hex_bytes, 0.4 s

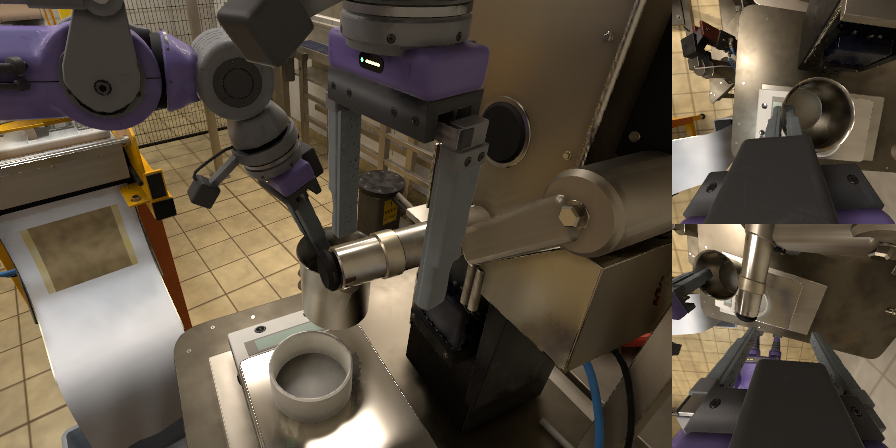R 34 178 225, 0 100 0, 58 0 -82, 80. L -18 325 419, 33 94 14, 57 -8 -81, 6. Camera 542, 0 57 82, 100 -1 0

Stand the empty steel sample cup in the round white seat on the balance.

80080080080080080000056F9C3749800800800FFF
